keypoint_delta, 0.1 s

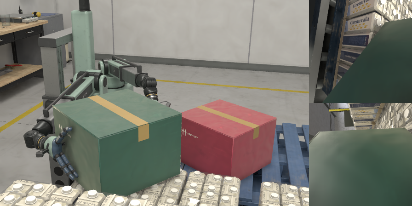R -303 669 1249, 83 -1 -56, 1 100 -1, 126, tips 0 -101 126, 12 102 129, -12 104 127. L 16 712 1560, 16 73 -67, -9 -66 -74, 126, tips 0 98 128, 12 -102 129, -12 -102 129. Camera 1627, 0 35 94, 100 0 0

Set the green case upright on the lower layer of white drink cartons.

R508502504496497497507497506t500499499i500499500m500498501 L497512502492508501499502506t500517483i500500500m500501500
